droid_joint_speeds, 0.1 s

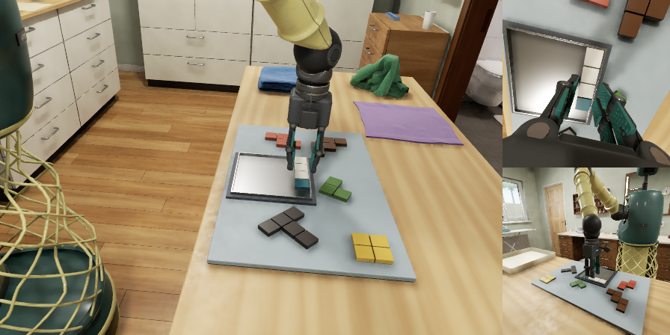R joints 128 27 17 96 -47 -44 -42, 787 -316 882, 0 0 -100, 93 -37 0, 35. Torso joints 630. Camera 510 -978 1292, 20 83 -53, 98 -21 5

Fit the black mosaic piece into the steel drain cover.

[0.20, 0.20, -0.33, 0.15, 0.03, 0.12, 0.58, 0.35, 0.002]
